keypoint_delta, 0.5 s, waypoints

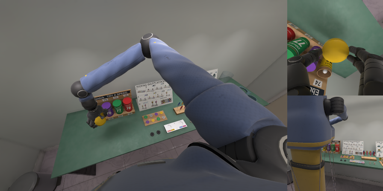R -349 703 363, -11 99 8, -61 0 -79, 77, tips 0 -50 176, 15 50 178, -15 50 178. Base. Camera 937, 0 75 66, 100 0 0

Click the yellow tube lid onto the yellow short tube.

R400488638491501488509500511t500514498i500487499m500488499
